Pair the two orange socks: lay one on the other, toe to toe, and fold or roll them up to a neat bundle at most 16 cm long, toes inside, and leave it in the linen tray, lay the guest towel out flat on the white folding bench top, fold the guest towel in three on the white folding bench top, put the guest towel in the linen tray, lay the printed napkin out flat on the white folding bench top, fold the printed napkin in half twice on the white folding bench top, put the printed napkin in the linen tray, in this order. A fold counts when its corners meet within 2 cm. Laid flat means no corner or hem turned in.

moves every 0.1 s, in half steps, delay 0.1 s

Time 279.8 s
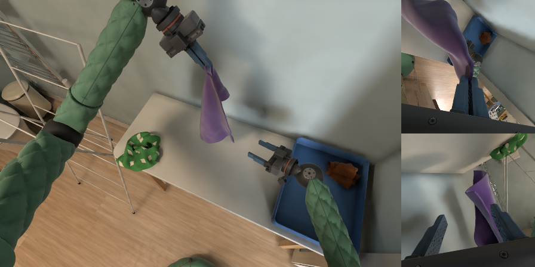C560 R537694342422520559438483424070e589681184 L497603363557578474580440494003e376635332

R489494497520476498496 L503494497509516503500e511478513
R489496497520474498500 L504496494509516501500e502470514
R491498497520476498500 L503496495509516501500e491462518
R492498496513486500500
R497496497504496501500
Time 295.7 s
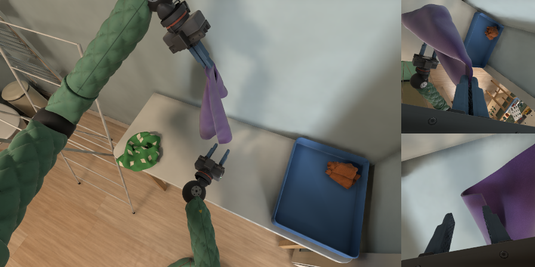C560 R507697346553507585415501553045e505706175 L498603363551582473579443478003e375627336

R487500506502512499500
R474502511500522500500e452492552
R473498509500518500500e474492550
Re523496539
Re549498528
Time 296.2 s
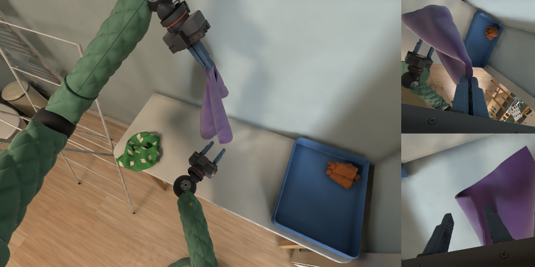C560 R502698348562507578422501562048e505705183 L497603363551582473579443478003e374627336

R504498499501502502503e542496532
R493500504501514502500
R484500509500522500500e457488556
R482496508500516500500e483490550
R494496500500506500500e527494537
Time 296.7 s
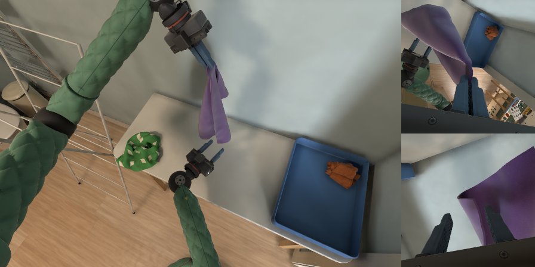C560 R500698350570507571429500570051e506703191 L498603363551582473579443478003e374627336

R503498497e547494533
R506498498500506500504e531492536
R505498503500516500500
R502498506500522500500
R504496513
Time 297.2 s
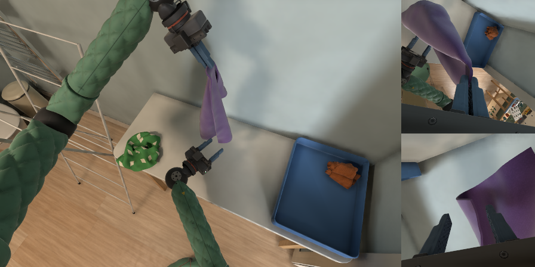C560 R501698351577507563437500577055e509702199 L498603363551582473579443478003e374627336

R512496517500504500496
R523496520
R534496520501500502495
R544496524
R539496523500500500500
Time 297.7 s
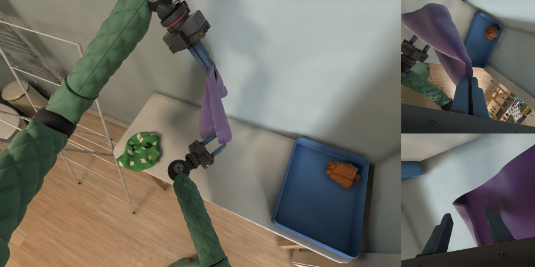C560 R508698357578507562438500579050e510701204 L498603363551582473579443478003e375627336

R521496514
hold
hold
hold
hold
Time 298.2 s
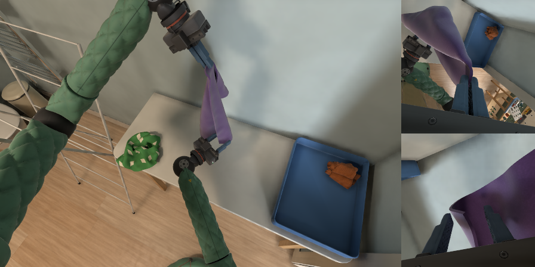C560 R510698359578507562438500579050e511700205 L498603363551582473579443478003e374627336

hold
R503498497
R503496497
hold
hold
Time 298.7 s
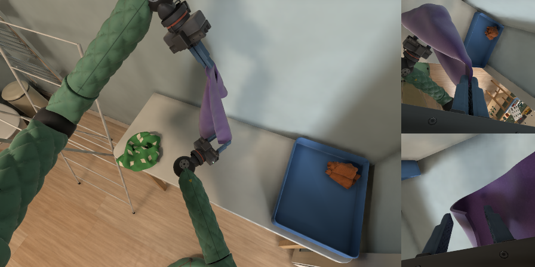C560 R511698359578507562438500579050e512700205 L498603363551582473579443478003e374627336

hold
hold
hold
hold
hold
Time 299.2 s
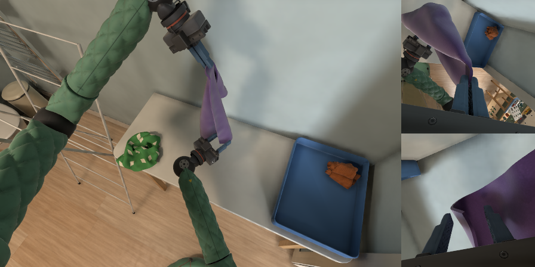C560 R510698359578507562438500579050e512700205 L498603363551582473579443478003e374627336

hold
hold
hold
hold
hold
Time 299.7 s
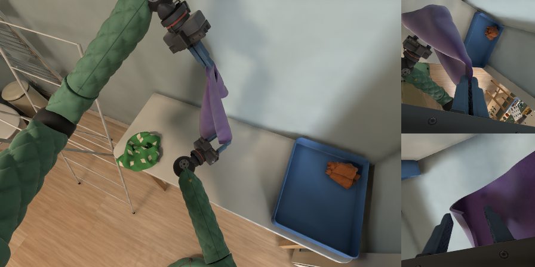C560 R510698359578507562438500579050e512700205 L498603363551582473579443478003e374627336

hold
hold
hold
hold
hold
hold
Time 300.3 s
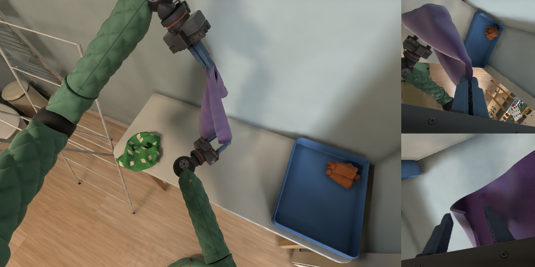C560 R510698359578507562438500579050e512700205 L498603363551582473579443478003e374627336

hold
hold
hold
R501498497500500500490
hold
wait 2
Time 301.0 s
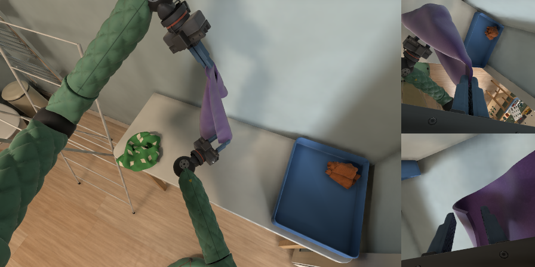C560 R511698359578507562438500579040e512700205 L498603363551582473579443478003e374627336

R501496496500500500490
hold
hold
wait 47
R501496497500500500490
hold
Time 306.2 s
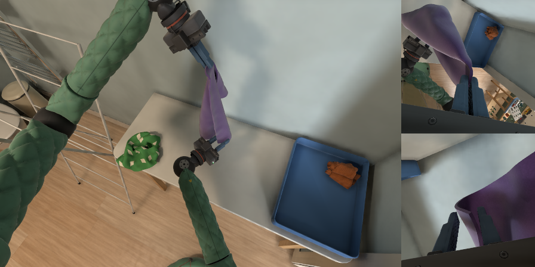C560 R510698359578507562438501579030e512700205 L498603363551582473579443478003e374627336

hold
hold
hold
hold
hold
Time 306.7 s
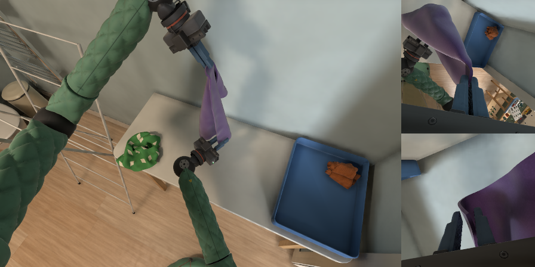C560 R511698359578507562438501579020e512700205 L498603363551582473579443478003e374627336

hold
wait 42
R501498497500500500490
hold
hold
hold
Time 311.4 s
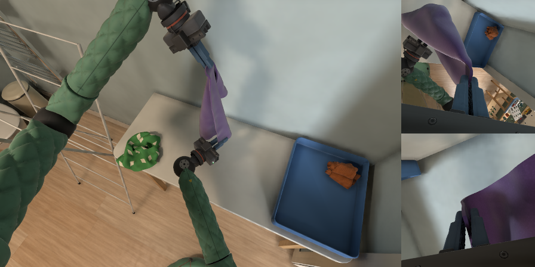C560 R511698359578507562438501579010e512700205 L498603363551582473579443478003e374627336

hold
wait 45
R501496497502500499495
R501496497502500499495
hold
hold
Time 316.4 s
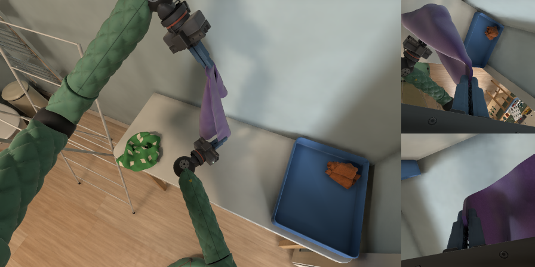C560 R511698359578506562438501579004e512700205 L498603363551582473579443478003e374627336

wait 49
Le527526493
Le548548486
Le556552484
Le556548484
Le557546481
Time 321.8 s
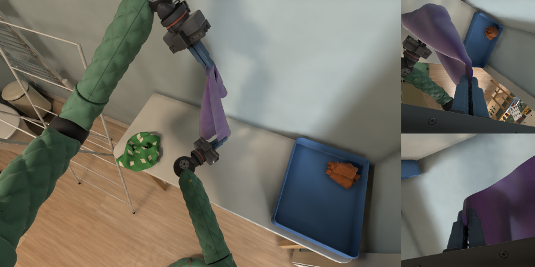C560 R511698359578506562438500579004e512700205 L498603363551581473579443478003e384638333

Le544534486
hold
hold
hold
hold
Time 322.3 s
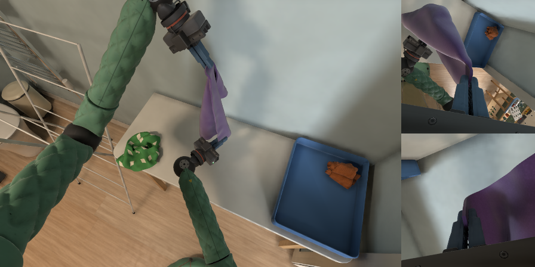C560 R511698359578506562438501579004e512700205 L498603363551582473579443478003e390642331

R503496497498500501500 L501498497500500500500
R516494492491496497500e520500504 L493504504496496499500e477494501
R530490488482492491500 L482510510492490496500e448486502
R537488486477490488500 L477512514491486497500e433480501
R535486484475488489500 L475512514491486497500e434478498
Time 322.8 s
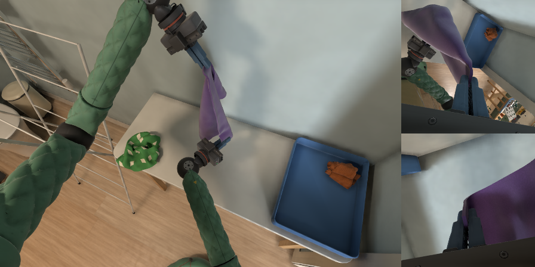C560 R516697357576509564435512575004e518701202 L495605366554580472580441485003e380639331

R537486484475488487500 L475512514490486495500e436478498
R535486484477488487500 L478516511490488495500e441482494
R535484486477490489500 L479516513490486495500
R535482486477490489500 L482516514491486497500
R536482488477490489500 L483518514491486497500
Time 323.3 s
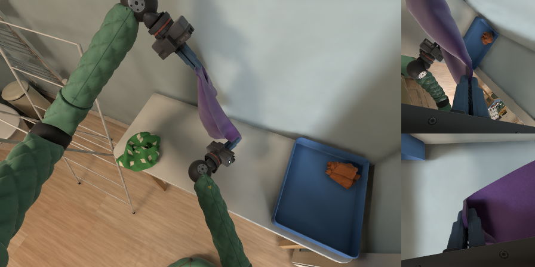C560 R525694354570516569430535562004e528701197 L488610370560575472578437501003e366637328

R537480490477490489500 L485518513491486497500
R533480491477490489500 L485520511490486495500
R530480490475488489500 L484522509490486495500
R528480489475488489500 L486524509491486497500
R528476489477490487500 L489522510491486497500
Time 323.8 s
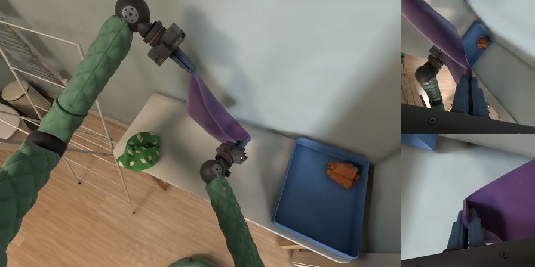C560 R533689352565525572430555545004e539700194 L484617374566570474575435517003e361642323

R527476491477490488500e545488517 L490522509491486497500
R527476491475490489500 L489524510491486497500
R527474491475490489500 L489526512490486495500
R527472491477490488500 L489526512490486495500
R527474493477488488500 L490526508491486497500
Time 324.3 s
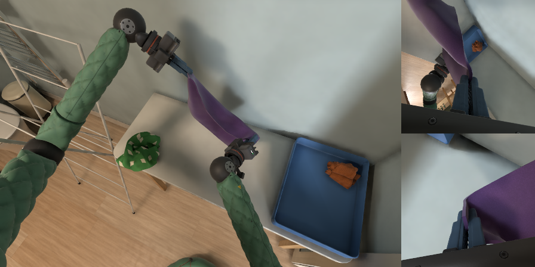C560 R540683350562534571433570525004e550697196 L481624378572565476569435532003e356647318

R527474493477488489500 L490524508491486497500
R527472493477490489500 L492524507491486497500
R525472492475490487500 L492526507488486496500
R525470494475490487500 L492528509490486495500
R521476493478490490500 L493526511491488497500
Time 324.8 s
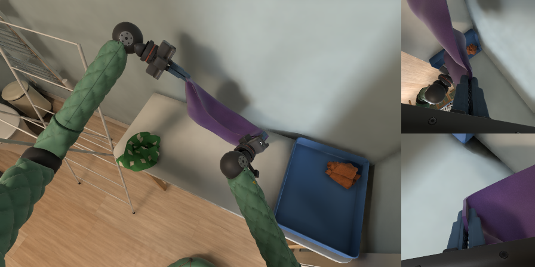C560 R547677349559542569441580501004e562692200 L478632381577560479562436546003e353651313

R513484496485494494500 L496514506
R507492496
L501496496500498500500
hold
hold
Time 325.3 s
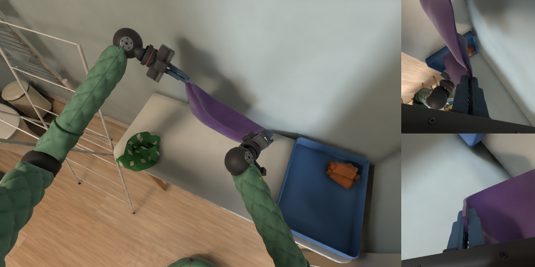C560 R548675348558545568443582494004e564691201 L478634382578559480560437550003e352653312

hold
hold
hold
hold
hold
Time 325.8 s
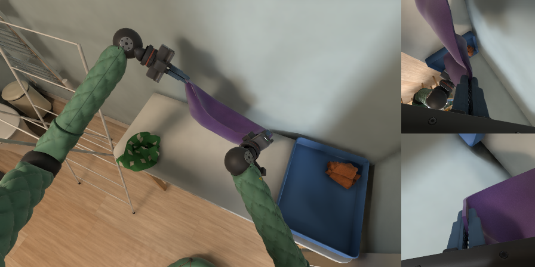C560 R548675348558545568443582495004e564691201 L478634382578559480560437550003e352653312

hold
hold
hold
hold
hold
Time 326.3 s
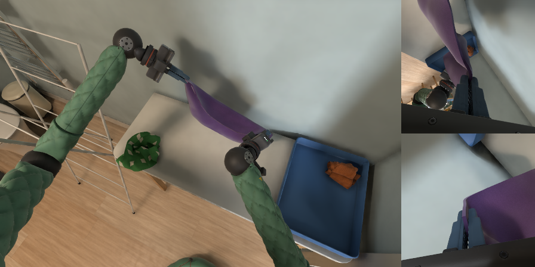C560 R548675348558545568443582495004e564691201 L478634382578559480560437550003e352653312

hold
hold
hold
hold
hold
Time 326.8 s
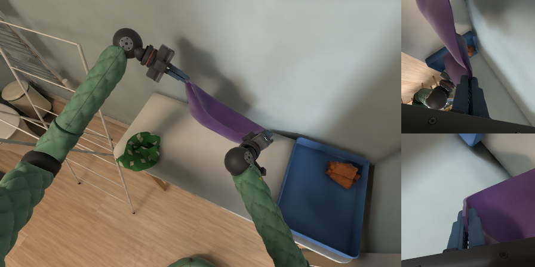C560 R548675348558545568443582495004e564691201 L478634382578559480560437550003e352653312

hold
hold
hold
hold
hold
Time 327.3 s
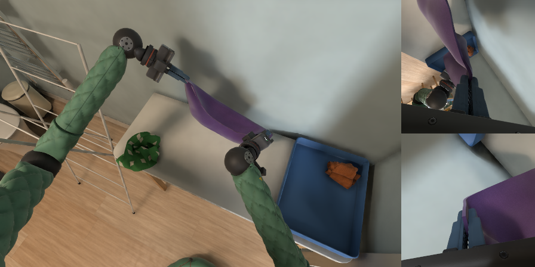C560 R548675348558545568443582495004e564691201 L478634382578559480560437550003e352653312

hold
hold
hold
hold
hold
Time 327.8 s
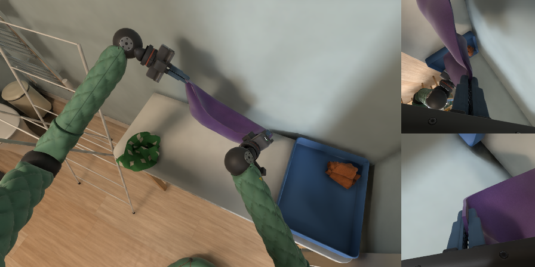C560 R548675348558545568443582495004e564691201 L478634382578559480560437550003e352653312

hold
hold
hold
hold
hold
hold
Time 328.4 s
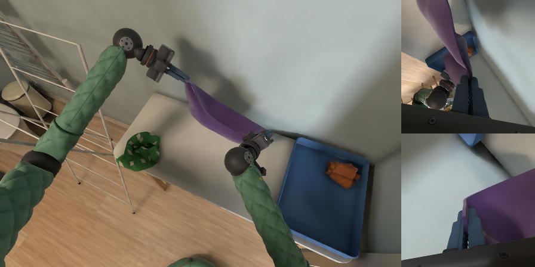C560 R548675348558545568443582495004e564691201 L478634382578559480560437550003e352653312

hold
hold
hold
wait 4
Le520508502
Le541528495
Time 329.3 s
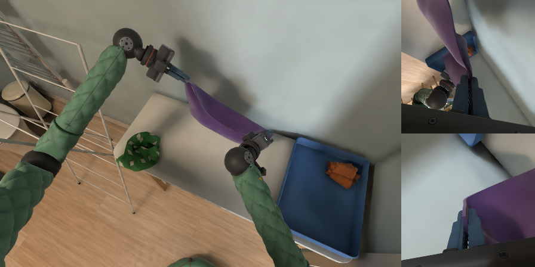C560 R548675348558545568443582495004e564691201 L478634382578559480560437550003e353653311

L503496495e560544489
Le568548488
Le570546488
Le573544486
Le575540486
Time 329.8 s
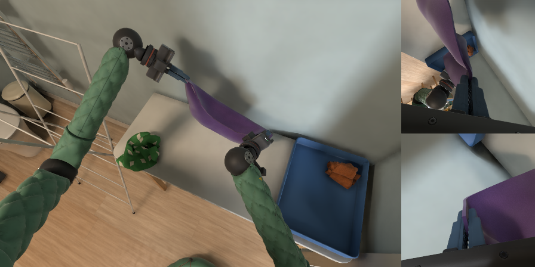C560 R549675348558545568443582495004e564691201 L478634382578559480560437550003e368666307

Le578536487
L501496497e580534488
Le580528488
Le582524488
Le584522487
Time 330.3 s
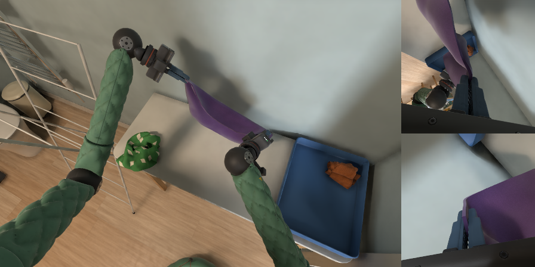C560 R548675348558545568443582495004e564690201 L478634382578559480560437550003e387675301

Le583518490
Le581514490
Le581510490
Le559504495
hold
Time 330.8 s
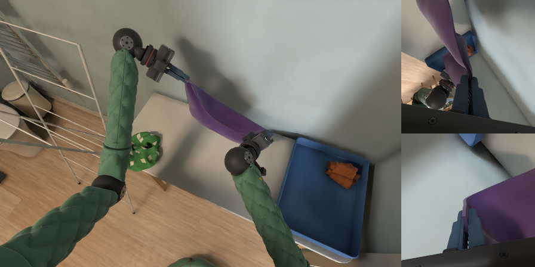C560 R548675348558545568443582495004e564691201 L478634382578559480560437550003e406679297

hold
hold
hold
R511486494490494495500 L497512499495494497500e481500500
R521476493482490489500 L497526503492490496500e458504493
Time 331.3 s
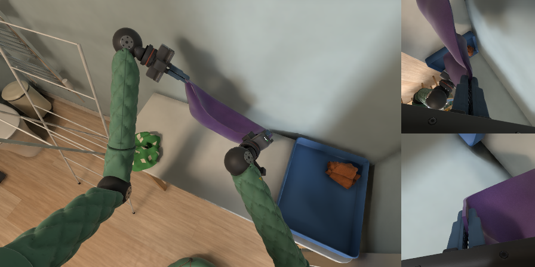C560 R548675348558546567443582494004e565690202 L478634382578559481560437550003e405680297

R522470495477488488500 L494532506491486497500e445504493
R517472494475490489500 L494530508491486497500e448502494
R517468494475490487500 L494532508490486495500e448502494
R515470495477490488500 L496530506490486495500e455502492
R517468494477488489500 L499532504490486495500
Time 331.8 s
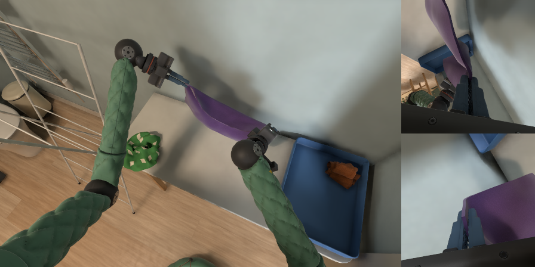C560 R553668347557553563454584470004e575683208 L476644385582555485551441562003e390682293

R515470493475488489500 L501532504491486497500
R515468495475490489500 L503534501491486497500
R514466498475490489500 L503534501491486497500
R512468498477490488500 L503532501491486497500
R510466497477490488500 L501530502491486497500
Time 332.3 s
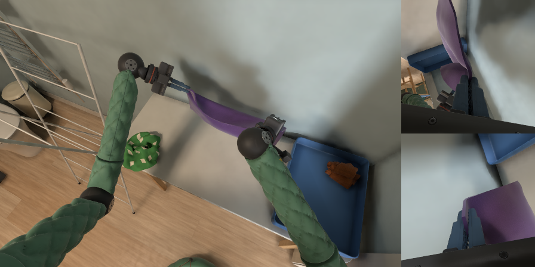C560 R557660347557560556467579448004e582675216 L476654386586551490541446573003e390686286

R505478496485494492500 L500516500495492497500
hold
hold
hold
hold
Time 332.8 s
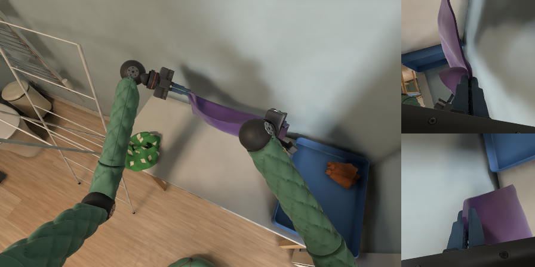C560 R558657347558563552472575440004e584673218 L476657387587549493536447577003e390687284

hold
hold
hold
hold
hold
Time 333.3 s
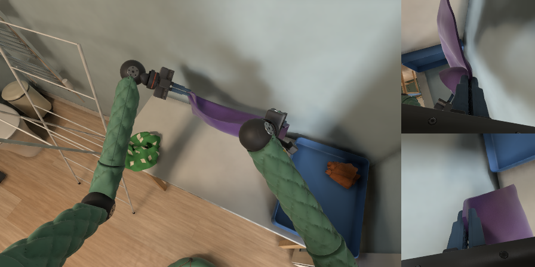C560 R558657347558563553472575441004e584673218 L476657387587549493536447577003e390687284

hold
hold
R518508522501498502500 L509506522497500499500
R536520545501496504500 L520518548494502496500
R541526548502494506500 L526526559494502496500
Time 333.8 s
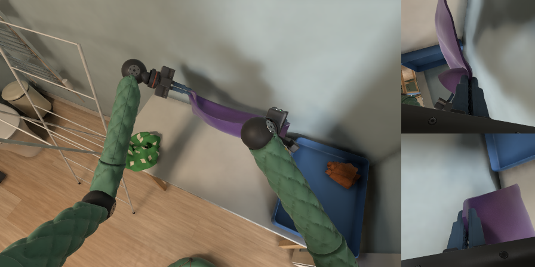C560 R561659352556563553472575440004e584672219 L478659392587548491536448578003e393685288

R536528541504494505500e510490505 L525528557495502497500
R530530532503494503500 L521528544495502497500
R523530526503494503500 L517530532495502497500
R516532516503494503500 L511532520494502496500
R509534508501494504500 L506532511495502497500
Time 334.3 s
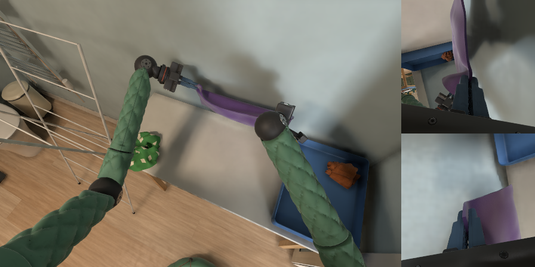C560 R569668361551564558472576441004e586671218 L483669404589544486537451579003e398681295

R504538499 L503534503
R501540496 L499536498500500500500e515498501
R499546492 L496544495
R499552490 L496550493
R498552488 L495552491
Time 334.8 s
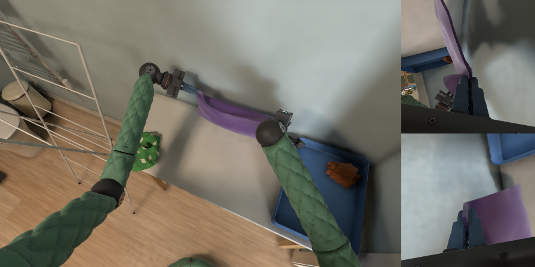C560 R569681361550564558473575440004e585674214 L483680404589543485537452579003e399683293

R498546486 L494548487
R496544480 L490544482503498501500
R492542475 L487540475507496502500
R488538468 L486540469508496504500
R486536463 L486538465508496504500
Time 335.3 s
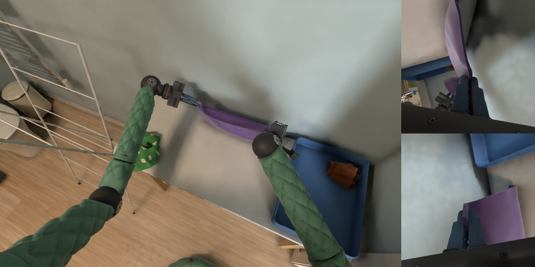C560 R567693356550564558473575440004e583678207 L480693399589545488536450578003e396687285

R484538459 L482538459507496502500
R482536458 L479540456507496502500
R482536458 L479538456508496504500e489522455
R480536458 L479536454508496504500
R481538460 L481534456507496502500
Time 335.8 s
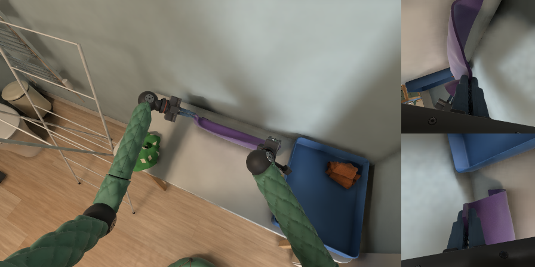C560 R561703345549564558473575440004e582683197 L475704388588548494535445576003e390694271

R481536462 L482532458507496502500
R482536459 L482534459507496502500
R484536457 L482534458508496504500
R484534459 L484530457508496504500
R482532459 L484530457507494502500
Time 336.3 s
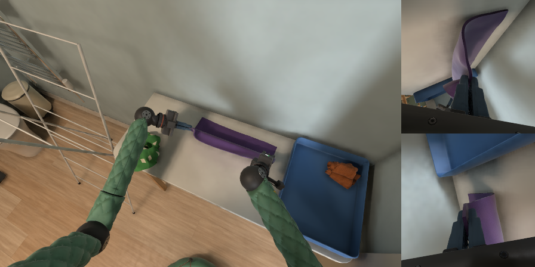C560 R556714335550564558473575440004e580686187 L470714377586551500534441573003e384699257

R481528462 L484528459507496502500e496514455
R481528460 L482530459507496502500
R482526459 L483526461507496502500
R483524461 L481524460507496502500
R482522459 L481522460505498503500
